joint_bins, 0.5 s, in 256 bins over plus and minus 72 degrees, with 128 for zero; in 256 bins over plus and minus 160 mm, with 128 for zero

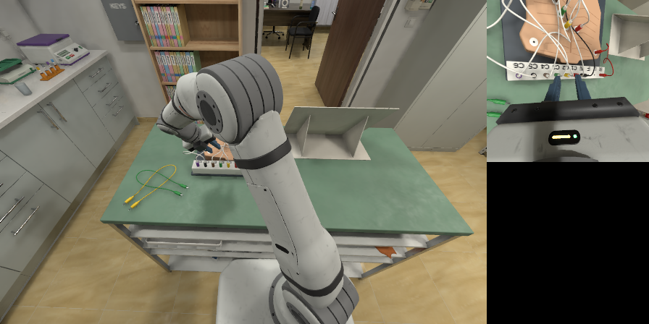R joints -41 31 98 -39 60 54, 549 266 166, 34 -43 -83, 9 -87 49, 28. Torso joints 541. Base. Head 0 48. Camera 3 150 690, 67 0 -74, 0 -100 0

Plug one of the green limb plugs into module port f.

123 139 111 142 151 95 65 128 128 128 128 128 128
